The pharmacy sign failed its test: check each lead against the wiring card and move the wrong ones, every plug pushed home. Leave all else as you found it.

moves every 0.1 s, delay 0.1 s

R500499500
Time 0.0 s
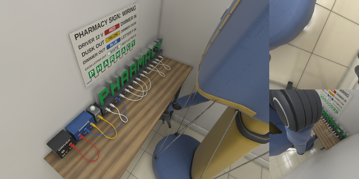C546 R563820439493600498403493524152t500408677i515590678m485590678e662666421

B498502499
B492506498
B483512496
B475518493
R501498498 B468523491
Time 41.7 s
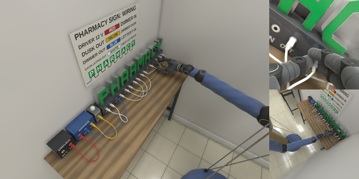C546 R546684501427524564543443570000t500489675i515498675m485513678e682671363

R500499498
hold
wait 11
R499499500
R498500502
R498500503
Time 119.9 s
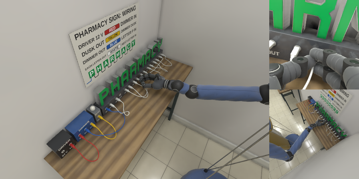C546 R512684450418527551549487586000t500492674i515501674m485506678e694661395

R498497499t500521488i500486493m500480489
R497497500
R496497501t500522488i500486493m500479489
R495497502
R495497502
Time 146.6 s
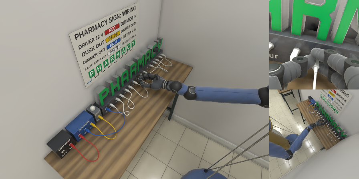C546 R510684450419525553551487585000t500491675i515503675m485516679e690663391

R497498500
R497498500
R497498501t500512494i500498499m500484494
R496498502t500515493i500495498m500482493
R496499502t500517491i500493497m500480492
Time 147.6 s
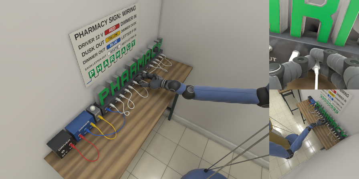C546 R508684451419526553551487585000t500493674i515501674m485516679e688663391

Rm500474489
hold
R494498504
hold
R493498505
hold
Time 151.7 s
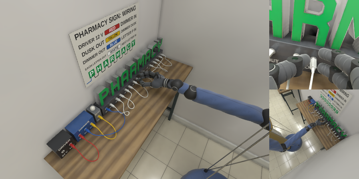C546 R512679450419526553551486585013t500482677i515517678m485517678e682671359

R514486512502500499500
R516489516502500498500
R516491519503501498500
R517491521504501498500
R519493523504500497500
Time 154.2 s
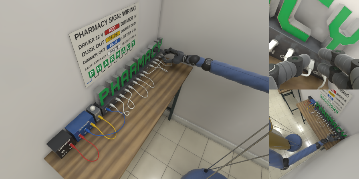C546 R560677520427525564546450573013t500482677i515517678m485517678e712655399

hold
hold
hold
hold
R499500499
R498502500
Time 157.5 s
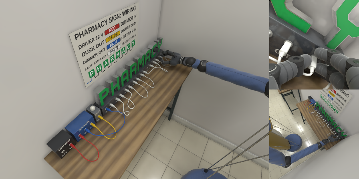C546 R557684524427525564547450573003t500486676i515510678m485512678e706656400

Rt500528485i500479489m500477489
Ri500486493
hold
Rt500524487
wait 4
R501497499
R503497499
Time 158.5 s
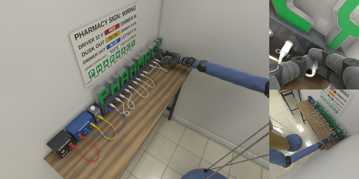C546 R556684524427525564546450573000t500489675i515499673m485513678e706656400

R504497498t500522488i500492496m500478490
R506497496t500523488m500477490e506497502
R507497495t500524487i500490495m500476489
R507498495
R507498494t500524487m500475488
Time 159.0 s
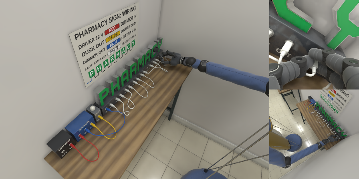C546 R557684523427525564546450573000t500490675i515499674m485513679e708656400

R507497493
R505498494t500522488i500491495m500476489
R501499494t500517492i500495498m500480492
R499499495t500511495i500499500m500485494
R500498497t500510496i500501500m500486495
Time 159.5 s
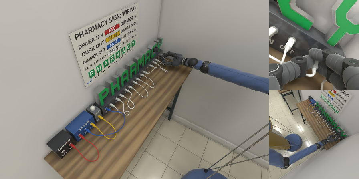C546 R560684520427525564547450573000t500490675i515500674m485513679e710656398

hold
Ri500499499
hold
R501497498
R502496497
R502495496
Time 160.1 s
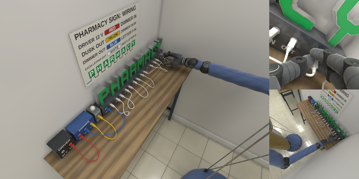C546 R560684520427525564547450573000t500489675i515501674m485514679e711656398

R502495495501500499500
R503496495
R503496495
R502495495
R502494494
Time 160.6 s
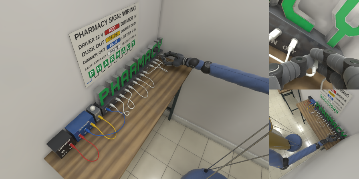C546 R561682518427525564546449572000t500489675i515501674m485514679e713656397

R502495494
R502495494
R502495494
R502494494
R502495494
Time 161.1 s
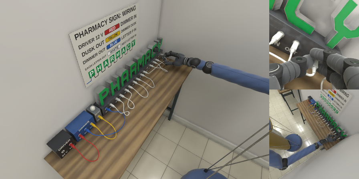C546 R562680516428525564546449572000t500489675i515501674m485514679e715656395

R501496494501499500500
R501496493
R500496493
R500495493
R500495494
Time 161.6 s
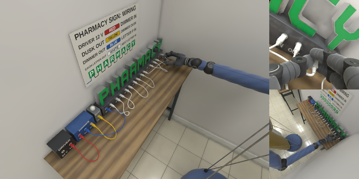C546 R563679513427525564545448572000t500489675i515501674m485514679e716656394

R501496494
R501497494
R500496493
R500496493501500499500
R500496494
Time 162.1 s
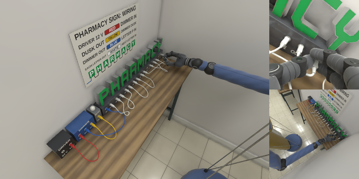C546 R563677510427525564545448572000t500489675i515501674m485514680e717656392

R500496494
R500497493
R499497493
R499497493
R499497493e502499501
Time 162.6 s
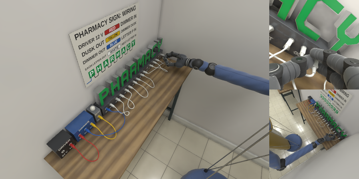C546 R562677507427525564545447572000t500489675i515501674m485514680e718656390

R499497493
R499497493
R499498493
R499497493
R499497493
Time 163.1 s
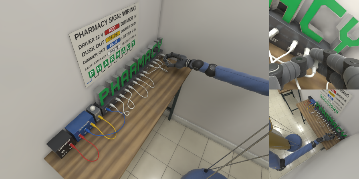C546 R562676504427525564545447572000t500489675i515501674m485514680e718656389

R499497494
R499497494501500500500
R499497494
R498497493
R498497493
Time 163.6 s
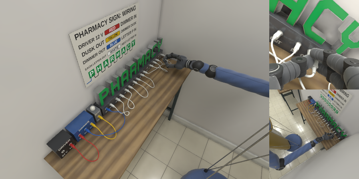C546 R561676501427525564545446571000t500489675i515501674m485514680e718657387

R498498493
R498498493500500499500
R498498493
R498497494
R498497494
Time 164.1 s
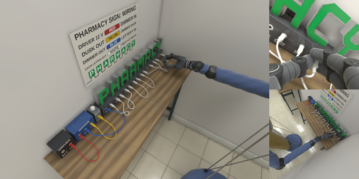C546 R560675498428525564545446572000t500489675i515501674m485514680e718658386

R498497493501499500500
R498498493
R497498494
R497498494
R497497494
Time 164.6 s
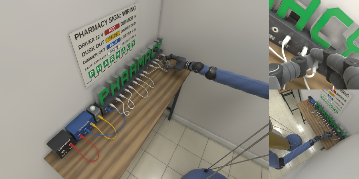C546 R558675495427525564544446572000t500489675i515501674m485514680e717658385

R498497494
R498498494
R497498493
R497498493
R497498494
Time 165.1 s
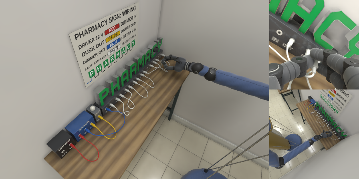C546 R557674492427525564544446571000t500489675i515501674m485514680e716659383

R497498494501500499500
R497498494
R497498493
R497498494e500500501
R497498494
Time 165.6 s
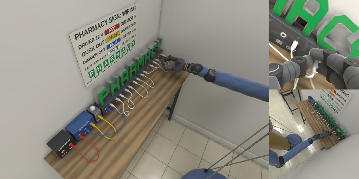C546 R555674490427525564543445571000t500489675i515501674m485514680e715660382

R497498495
R497498495
R497498495
R497498494
R497498494
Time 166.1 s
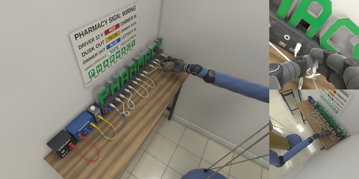C546 R553674488427525564543445571000t500489675i515501674m485514680e714661381

R496498495
R496499495501500500500
R497499494
R497498494
R496498495
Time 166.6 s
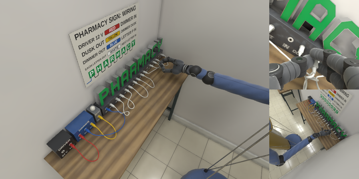C546 R552674485427524564543444571000t500489675i515501674m485514680e713662379

R495498495
R496499495
R496498495
R496498495
R496498495501500499500
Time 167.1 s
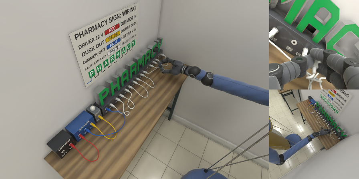C546 R549674483427524564543444571000t500490675i515501674m485514680e710663378

R496499495
R497499496
hold
R500498498
hold
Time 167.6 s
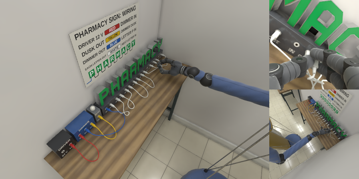C546 R548674482427525564543443570000t500490675i515501674m485514680e709663377

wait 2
R498499498
R495499497
R494499496
R495499496
R495499496
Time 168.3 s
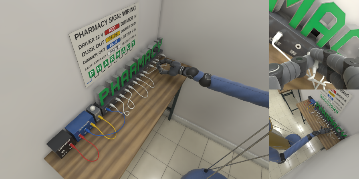C546 R545675481427525564543443570000t500490675i515501674m485514680e707664377

R495499496t500510496m500484494
R495500497
R495500497
R495500497
R495500497
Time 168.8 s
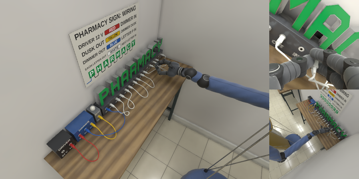C546 R542676480428525564543443570000t500490676i515502674m485514680e704665376

R496500498
R496500498e498499505
R495501497
R495501497
R496501498
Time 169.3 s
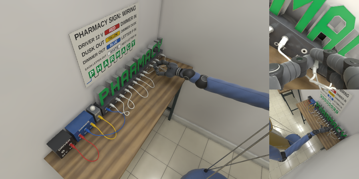C546 R540677480427525564543443570000t500490676i515502674m485514680e702665377

R496501499
R496502498
R495502498
R495502499
R496502499
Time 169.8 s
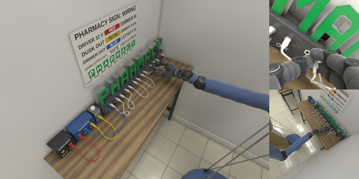C546 R537679480428525564543443570000t500490676i515502674m485514680e700666376

R496502498
R496502498
R497503499
R497503500
R497502500
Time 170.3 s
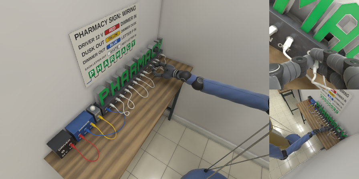C546 R535681480428525564543443570000t500490676i515502674m485514680e698666376

R497502500
R497502500
R497502500
R497503500
R497503501
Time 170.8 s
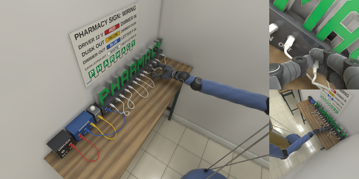C546 R533683481428525564543443570000t500490676i515502674m485514680e696666377

R498502500
R499500499
hold
hold
hold
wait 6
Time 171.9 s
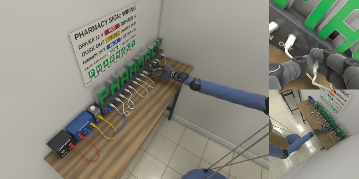C546 R533684481427525564543443570000t500490676i515502674m485514680e695666377

hold
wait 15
R498499500
R496499501
R496499501
R497499501
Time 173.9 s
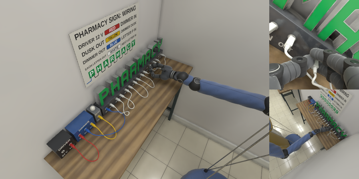C546 R532685482427525564543443570000t500490676i515502674m485515680e693667377

R497498501
R497498501
R497499502t500512494i500496499m500483493
R497499502t500515493i500494498m500480492
R496499502t500518491i500492496m500478490
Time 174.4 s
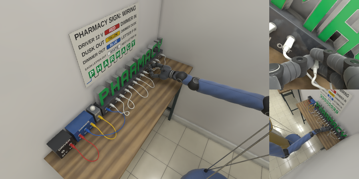C546 R531685483427525564543443570000t500491675i515502675m485515680e692667378

R495499502t500520490i500490495m500476489
R494498503t500522488i500488494m500473488
R493498504t500523487i500487494m500472487
hold
hold
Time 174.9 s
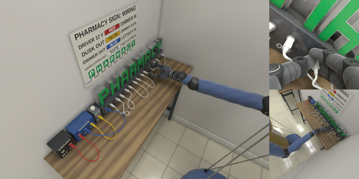C546 R530685483428525564543443570000t500492674i515500674m485515680e691667378

hold
R493497503
hold
R492496504500499501500
R492496505
hold
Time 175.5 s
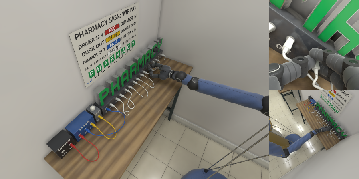C546 R530685483428525564543443571000t500492674i515500674m485515680e691667379

hold
R492497504
R491497504
hold
R490496504
R489496505
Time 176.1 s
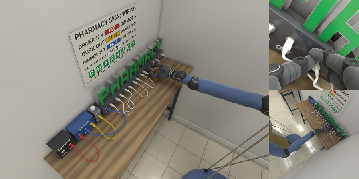C546 R530685483428526564543443571000t500493674i515500674m485515680e691667379

hold
R500499499500500500500
R500499499
hold
hold
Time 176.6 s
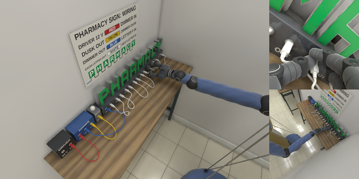C546 R528684484427525564542443571000t500493674i515500674m485511679e690667379

hold
hold
R500498499500500500500
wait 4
Rt500520490i500490495m500477489
Rt500509495i500499499m500487493
Rt500495501i500512503m500500498
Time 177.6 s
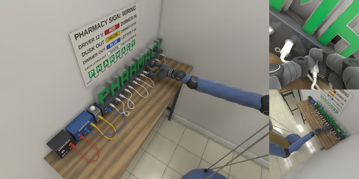C546 R528684484427525563542443571000t500493674i515501674m485512679e690667379

Rt500489503i500516504m500505499
Rt500488503i500515504m500505499
Rt500489503i500514504m500504499
Rt500492502i500512504
Rt500494501i500512504m500501500
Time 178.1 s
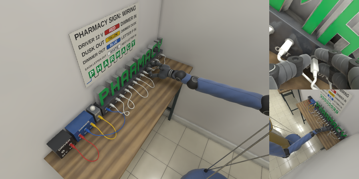C546 R529684484427525563542443571011t500481677i515511676m485517678e691667379

Ri500512504
Ri500513505
Rt500498501i500513505m500499500
R498498500i500514505
Rt500499501i500514505
R499498500t500500501i500515505
R501498500
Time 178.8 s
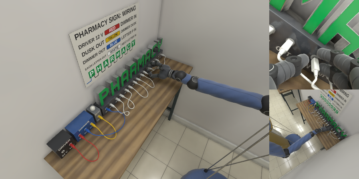C546 R529684483427525563542443571014t500480677i515515677m485518678e691667379

R503498499t500501500i500515505
R504498498
R503498498
R502499498t500500499i500495498
Ri500490497
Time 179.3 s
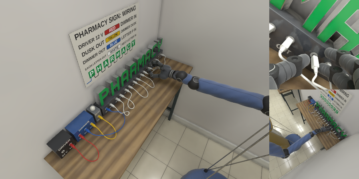C546 R531685483427525564542444571019t500481677i515528682m485517678e693667378

R501498498i500489497
Ri500493498
hold
Rt500501500i500496499m500498500
R499498499t500504500i500494500m500495500
R499497498
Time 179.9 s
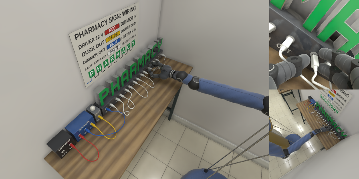C546 R531684483427525564542444571013t500482676i515516678m485517678e693667378

R499497497t500504500i500495500m500500499
R498497497t500504501i500494500m500501500
R498498497t500504501i500494500
Rt500504500i500494500
R500498498t500506500i500494500
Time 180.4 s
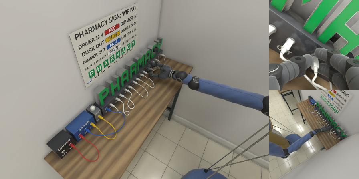C546 R530684482427525564542443571002t500488677i515508679m485518679e692667378

Rt500506499
Rt500509496i500494497m500491497
Rt500518491i500486493m500482494
Rt500516492i500488494m500483494
Rt500513494i500490496m500485495
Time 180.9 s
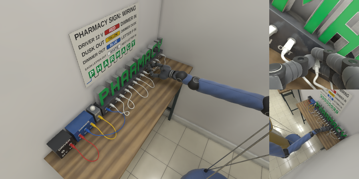C546 R530684482427525564542444571000t500492676i515502677m485517679e692667378

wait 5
R499498499
hold
Rt500514493i500491495
Rt500517491i500488494m500483493
Rt500521489i500486492m500480492
R499498498501502501500t500524487i500483491m500477491
R499498498501503501500t500526485i500481489m500475489
